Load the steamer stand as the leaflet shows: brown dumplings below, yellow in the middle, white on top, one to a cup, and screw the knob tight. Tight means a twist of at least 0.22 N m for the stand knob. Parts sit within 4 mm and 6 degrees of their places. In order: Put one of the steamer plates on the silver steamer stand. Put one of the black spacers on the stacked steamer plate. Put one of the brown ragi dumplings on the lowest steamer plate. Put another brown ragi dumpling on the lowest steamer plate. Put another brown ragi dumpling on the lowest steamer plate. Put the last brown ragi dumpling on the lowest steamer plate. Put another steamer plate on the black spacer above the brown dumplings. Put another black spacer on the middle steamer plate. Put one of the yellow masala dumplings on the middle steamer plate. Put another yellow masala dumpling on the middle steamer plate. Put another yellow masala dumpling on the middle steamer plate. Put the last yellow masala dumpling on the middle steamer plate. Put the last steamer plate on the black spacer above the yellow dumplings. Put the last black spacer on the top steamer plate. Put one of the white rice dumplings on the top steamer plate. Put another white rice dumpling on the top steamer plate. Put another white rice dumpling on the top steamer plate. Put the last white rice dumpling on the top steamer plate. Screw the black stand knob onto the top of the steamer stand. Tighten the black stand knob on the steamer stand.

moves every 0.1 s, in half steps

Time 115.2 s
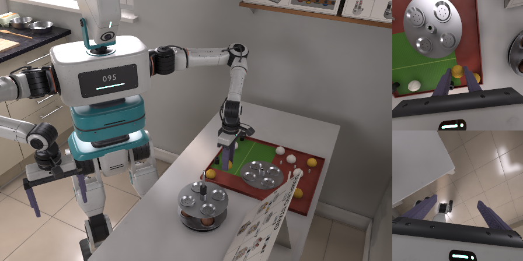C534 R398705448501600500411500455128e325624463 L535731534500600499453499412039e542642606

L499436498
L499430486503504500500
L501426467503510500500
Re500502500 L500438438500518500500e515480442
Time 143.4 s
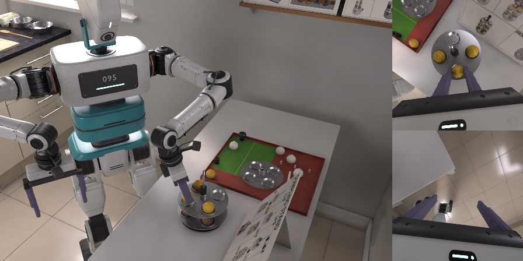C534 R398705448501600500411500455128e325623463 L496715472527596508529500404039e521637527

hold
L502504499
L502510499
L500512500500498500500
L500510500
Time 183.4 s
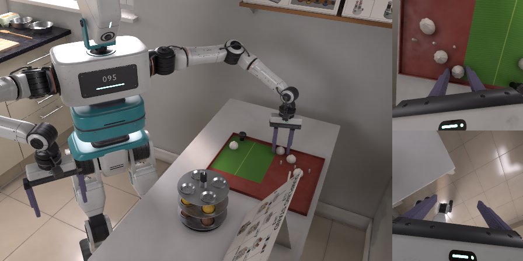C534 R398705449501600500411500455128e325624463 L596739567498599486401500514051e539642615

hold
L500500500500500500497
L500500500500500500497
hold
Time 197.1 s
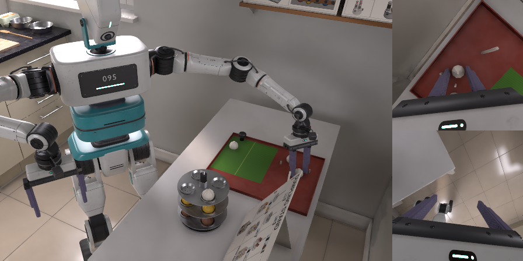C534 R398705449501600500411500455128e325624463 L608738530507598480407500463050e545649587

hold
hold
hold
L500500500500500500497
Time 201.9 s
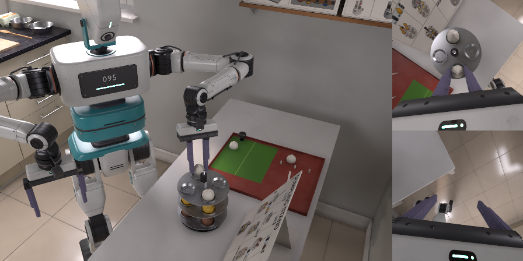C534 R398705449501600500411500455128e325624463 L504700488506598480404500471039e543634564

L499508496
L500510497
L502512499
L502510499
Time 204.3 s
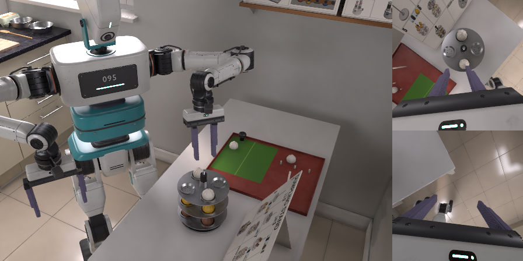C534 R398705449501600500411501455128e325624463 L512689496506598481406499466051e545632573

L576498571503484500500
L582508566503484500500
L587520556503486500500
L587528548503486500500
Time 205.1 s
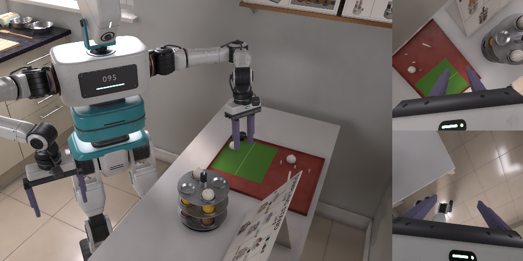C534 R398705449501600500411501455128e325624463 L546696520508598485415499447051e543638606

L587530548503488500500
L586532547503486500500
L588532547502486499500
L591530550500486500500
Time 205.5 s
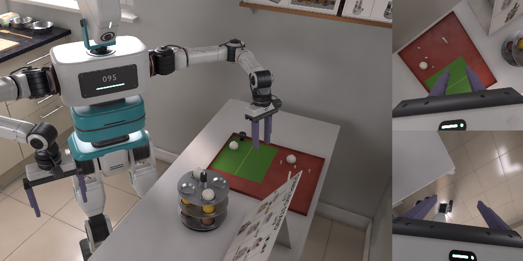C534 R398705448501600500411501455128e325624463 L568704532509599487422499438051e540640612

L588530550500486500500
L585532550502488499500
L585532550502488499500
L587530548502486499500
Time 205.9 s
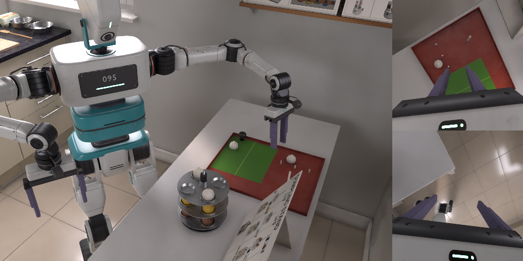C534 R398705449501600500411501455128e325624463 L587711543509599489428499430051e540640614

L584532545502486499500
L578538540500488500500
L557550531500492500500
L532556521502494499500
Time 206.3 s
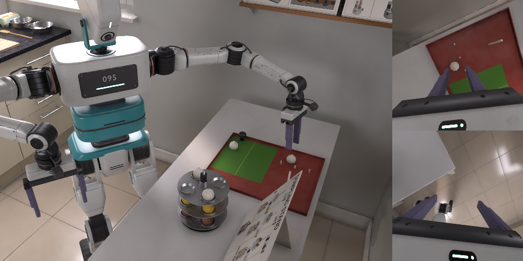C534 R398705449501600500411501455128e325624463 L603720552509599490435498424051e542641609

Re498500501 L513546508500498497500e503500488
L506532501
L502514499
hold
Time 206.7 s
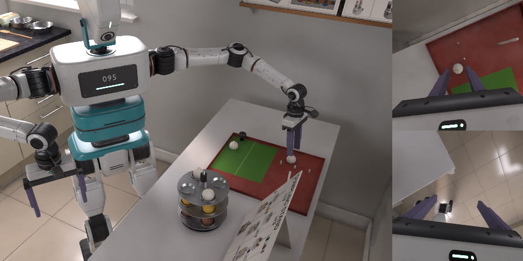C534 R398705449501600500411501455128e325624463 L605727553510599490435499424051e542642607

hold
hold
L502510499
L502520499
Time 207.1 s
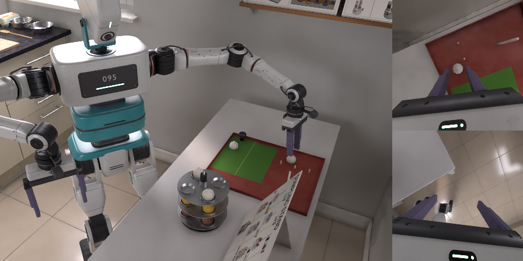C534 R398705449501600500411501455128e325624463 L605728553510599490436499424051e542642607

L500528500
L503532500
L503532500
L501528502
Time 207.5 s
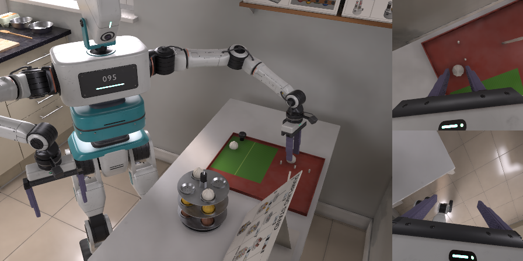C534 R398705449501600500411500455128e325624463 L606734553510599490436499424051e543643604

L500524503
L501520502
L500512500
hold
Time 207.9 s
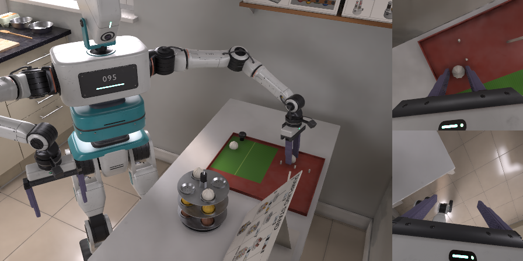C534 R398705449501600500411500455128e325624463 L606739554510599490435499424051e543644603

L500500500
L500500500500500500497
L500500500500500500496
L500500500500500500509
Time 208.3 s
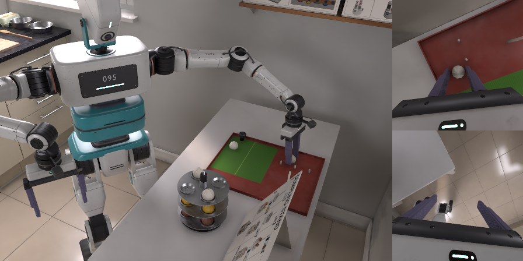C534 R398705449501600500411500455128e325624463 L606739554510599490436499424051e543644603

hold
L500500500500500500497
hold
hold
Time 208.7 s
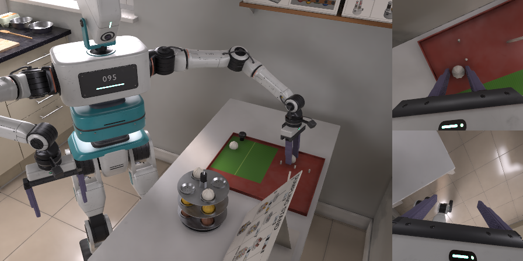C534 R398705449501600500411500455128e325624463 L606739554510599490436499424050e543644603

L500500500500500500497
hold
L500500500500500500497
hold
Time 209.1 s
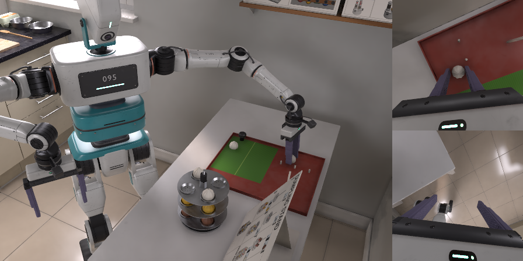C534 R398705449501600500411500455128e325624463 L606739554510599490436499424047e543644603

L500500500500500500497
L500500500500500500497
hold
hold
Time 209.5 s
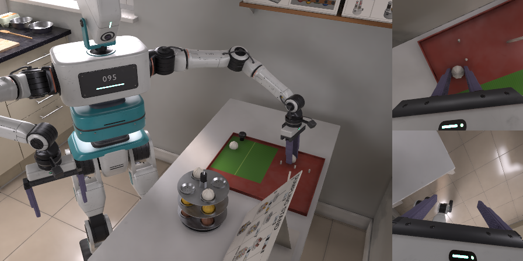C534 R398705449501600500411500455128e325624463 L606739554510599490436499424044e543644603

L500500500500500500496
L500500500500500500509
L500500500500500500497
hold
hold
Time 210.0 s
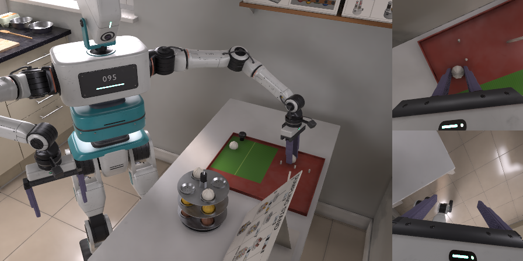C534 R398705449501600500411500455128e325624463 L606739554510599490436499424038e543644603

hold
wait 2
L499488498500500500496
L499476498500500500509
L500458500
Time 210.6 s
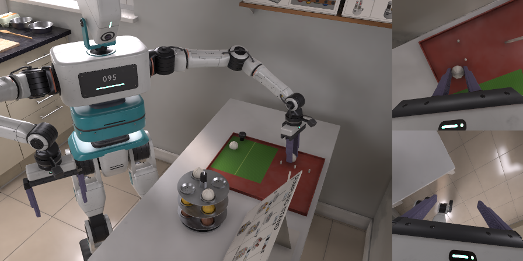C534 R398705449501600500411500455128e325624463 L606736553510599490435499424038e543644604

L500442500
L502436499
L500434500
L495430496501498502500
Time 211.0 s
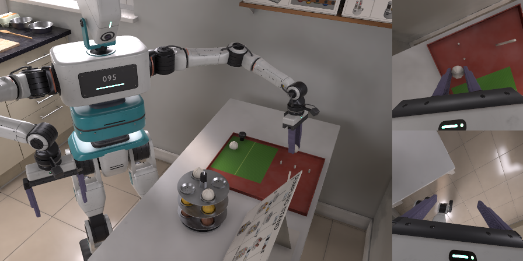C534 R398705448501600500411500455128e325624463 L606723553510599490436499424038e542641608

L487428489501494502500
L463438470500486500500
L439450450502480499500
L427462439503476500500
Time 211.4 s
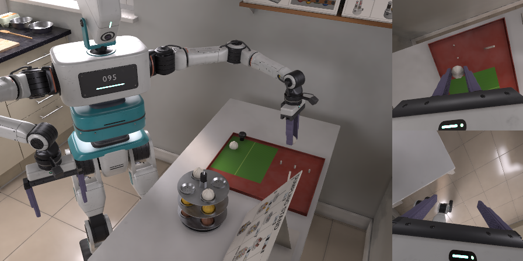C534 R398705449501600500411500455128e325624463 L600710549511599491442500419038e541640610

L423470435500474503500
L422474433498474501500
L422474433500472500500
Re500502500 L422474433501472502500e511486460
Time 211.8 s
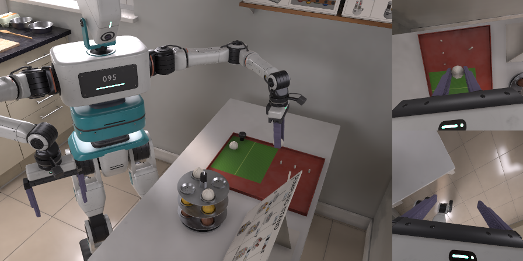C534 R398705449501600500411500455128e325624463 L581703533514599494461500408038e543639606

L424472432500474503500
L425470433498474501500
L422474436500472500500
L420474434500472500500
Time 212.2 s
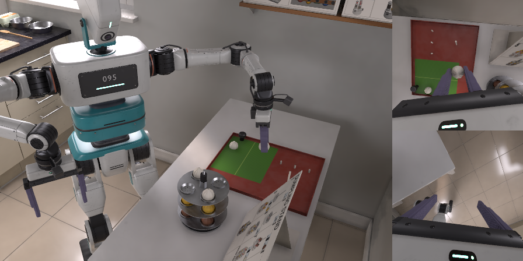C534 R398705449501600500411500455128e325624463 L564696518514599497481500402038e545636594

L420474434500474503500
L420474434500474503500
L422478436500474500500e495478422
L423482435500476500500
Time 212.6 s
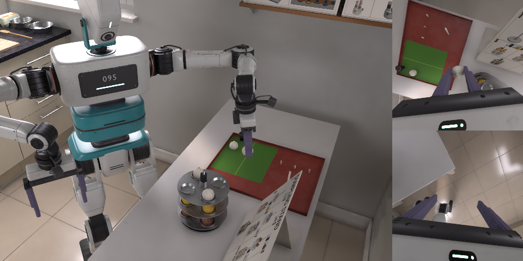C534 R398705449501600500411500455128e325624463 L547691504514599500501500400038e545632577

L426484432498478501500
L429490428498478501500
L431498429500480500500
L436512432500484500500
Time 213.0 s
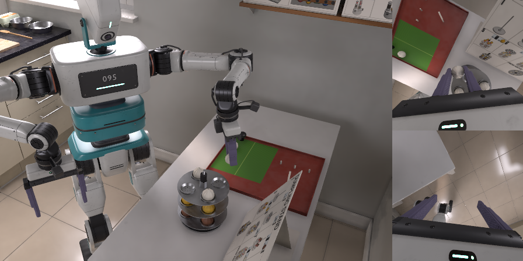C534 R398705449501600500411500455128e325624463 L531689488514599503517500402038e541630558

L448526441498486501500
L467542465
L487548485e495512486
L498542497
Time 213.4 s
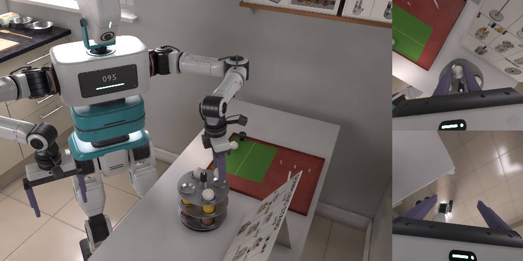C534 R398705448501600500411500455128e325624463 L523697480514599504524500403038e537632548

L499528498
L498516501500498500500
hold
hold
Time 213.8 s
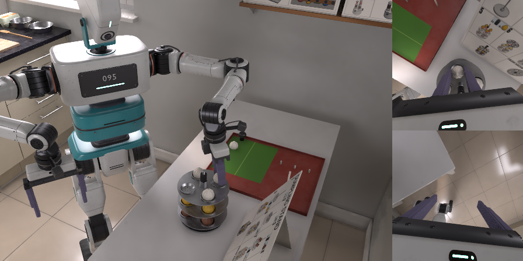C534 R398705449501600500411500455128e325624462 L523701480513599503525500403038e537634548

hold
L500502500
L500506500
L501510502
L501510502499502498500
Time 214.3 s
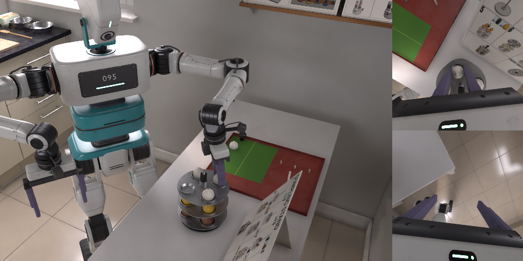C534 R398705449501600500411500455128e325624462 L523703480514599503524500403038e537634549

L501508502
L500504500500500500500
L500502500
hold
hold
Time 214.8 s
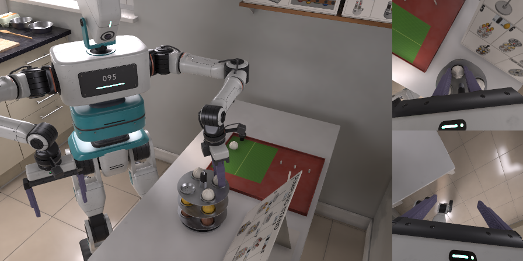C534 R398705449501600500411500455128e325624463 L523704480514599503524500403038e537635549

L500500500500500500514
L500500500500500500513
hold
hold
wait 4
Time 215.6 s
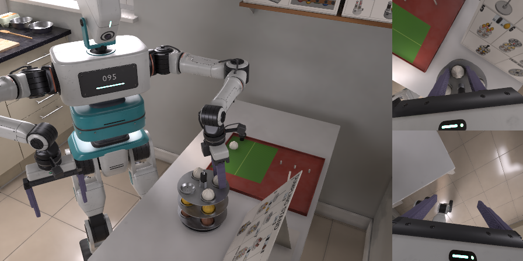C534 R398705449501600500411500455128e325624462 L523704480514599503524500403051e537635549

L500488500
L498476501
L500460500
L502450503
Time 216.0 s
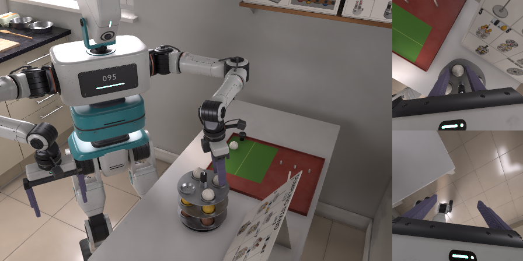C534 R398705449501600500411500455128e325624462 L523698480514599503524499403051e537633549

L510452527500502500500
L520462555500506500500
L530474579500510500500
L535486593501512502500
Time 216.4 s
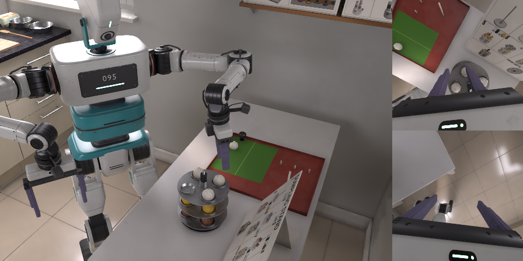C534 R398705449501600500411501455128e325624463 L527690491514599501519499402051e541630560

L533500600501514502500
L529514602501514502500
L524528598503514500500
L520536596503514500500
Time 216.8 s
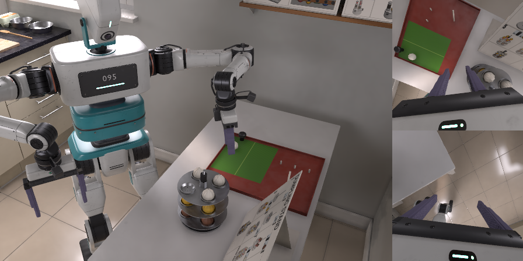C534 R398705449501600500411501455128e325624463 L533691510514599500510498401051e546633584

L519540598501514502500
L517540599501514502500
L520538599501514502500
L523538597501514502500
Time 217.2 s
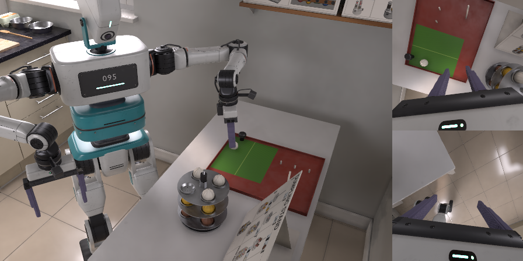C534 R398705449501600500411501455128e325624463 L537701534513599498498499400051e542638609

L524540598501514502500e452520608
L523538600501514502500
Re502502499 L520536599501514502500e433518598
L519536598501512502500
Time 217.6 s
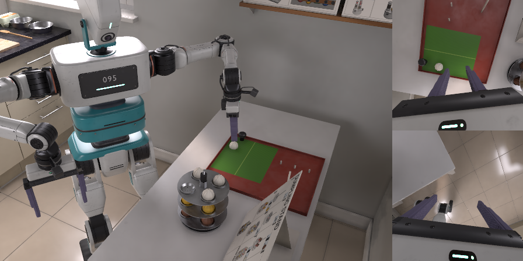C534 R398705449501600500411501455128e325624463 L542709556512599498487499401051e529642633

L518542593501512502500
L519546588503514500500
L514552564503510500500e454500538
L508558539500506500500
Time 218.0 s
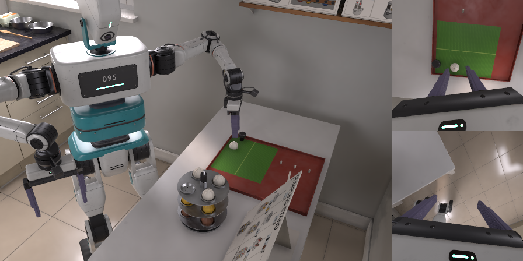C534 R398705449501600500411501455128e325625463 L546720574510599497478499402051e514642646

L506548518
L501532509
L500516503
L500504500
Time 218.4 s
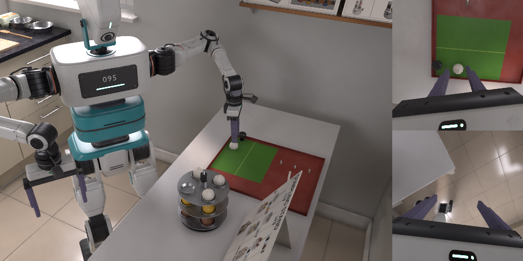C534 R398705449501600500411501455128e325625463 L546727577510599497477499403051e513642647

hold
hold
L497508500
L497518500
L497528500
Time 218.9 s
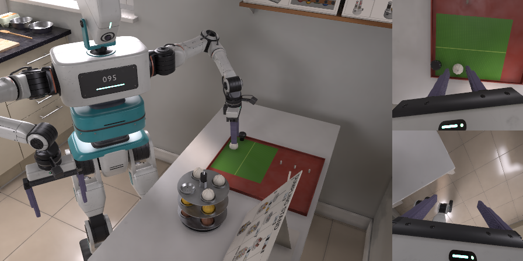C534 R398705449501600500411500455128e325625463 L546729577510599497477499403051e514642647

L498534501e509506491
Re500494500 L498532501
L500526500500500500500e506504495
L498522501
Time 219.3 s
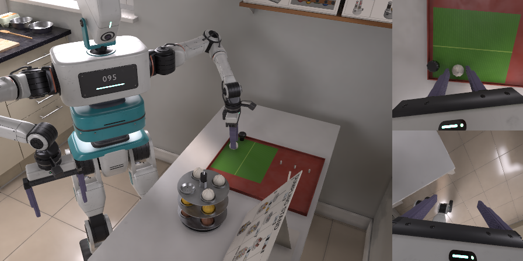C534 R398705448501600500411501455128e325624463 L546735577510599497477499403051e516642645

L499518498
L500510500
hold
hold
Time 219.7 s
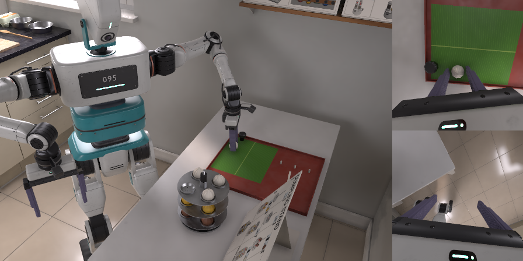C534 R398705449501600500411500455128e325624463 L546739577510599497477500403051e517643644

L500500500500500500497
L500500500500500500496
L500500500500500500509
L500500500500500500497
hold
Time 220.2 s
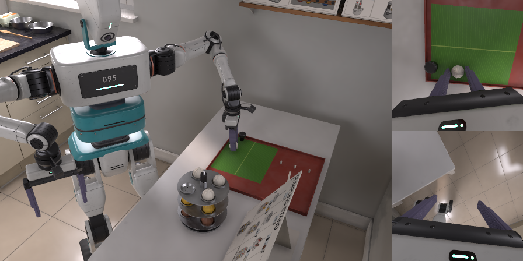C534 R398705449501600500411500455128e325624463 L546739577510599497477500403047e517642644

hold
L500500500500500500497
hold
L500500500500500500497
